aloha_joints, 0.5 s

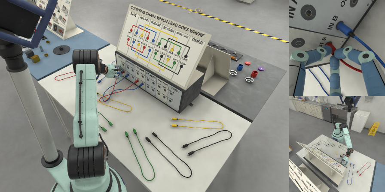R joints -51 51 80 -84 42 -63, 542 458 64, 76 -3 -65, -65 1 -76, 7, tips 0 -19 147, 7 0 141, -8 -1 141. Torso joints 280. Base. Camera -130 -355 925, 52 46 -72, 66 -75 0
[-0.887, 0.899, 1.399, -1.468, 0.734, -1.094, 0.05, 0.000, -0.019, 0.147, 0.007, 0.000, 0.141, -0.008, -0.001, 0.141, 0.280, 0.000, 0.000, 0.000]

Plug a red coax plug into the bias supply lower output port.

[-0.894, 0.893, 1.418, -1.482, 0.740, -1.070, 0.09, 0.000, -0.019, 0.147, -0.012, -0.006, 0.128, 0.011, -0.005, 0.129, 0.280, 0.000, 0.000, 0.000]
